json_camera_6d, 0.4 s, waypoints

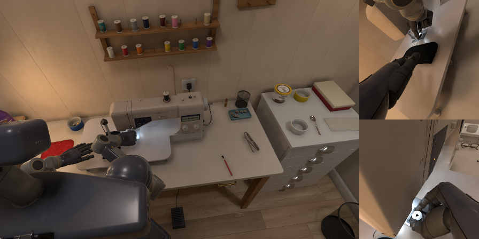R -279 92 1120, -14 11 98, 96 -24 16, 6, tips 15 32 124, 15 63 125, 6 44 67, -10 42 59, -21 41 54. L -493 226 1016, 9 51 85, -60 71 -36, 29, tips 56 -104 74, 27 -144 97, 4 -153 101, -18 -145 98, -40 -123 85. Base. Camera 1749, -4 -64 -77
{"right": {"position": [-0.279, 0.092, 1.120], "rotation": [-0.249, -0.966, 0.068, 0.958, -0.236, 0.162], "gripper": 0.006, "thumb": [0.015, 0.032, 0.124], "index": [0.015, 0.063, 0.125], "middle": [0.006, 0.044, 0.067], "ring": [-0.010, 0.042, 0.059], "little": [-0.021, 0.041, 0.054]}, "left": {"position": [-0.493, 0.226, 1.016], "rotation": [0.794, 0.481, -0.371, -0.601, 0.712, -0.363], "gripper": 0.029, "thumb": [0.056, -0.104, 0.074], "index": [0.027, -0.144, 0.097], "middle": [0.004, -0.153, 0.101], "ring": [-0.018, -0.145, 0.098], "little": [-0.040, -0.123, 0.085]}, "base": [0.000, 0.000, 0.000]}

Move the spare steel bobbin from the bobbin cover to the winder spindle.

{"right": {"position": [-0.276, 0.097, 1.110], "rotation": [-0.249, -0.966, 0.068, 0.958, -0.236, 0.161], "gripper": 0.000, "thumb": [0.015, 0.036, 0.123], "index": [0.016, 0.059, 0.124], "middle": [0.006, 0.044, 0.068], "ring": [-0.010, 0.042, 0.059], "little": [-0.021, 0.041, 0.054]}, "left": {"position": [-0.493, 0.226, 1.016], "rotation": [0.794, 0.481, -0.371, -0.601, 0.712, -0.363], "gripper": 0.029, "thumb": [0.056, -0.104, 0.074], "index": [0.027, -0.143, 0.098], "middle": [0.004, -0.153, 0.101], "ring": [-0.018, -0.145, 0.098], "little": [-0.040, -0.122, 0.085]}, "base": [0.000, 0.000, 0.000]}
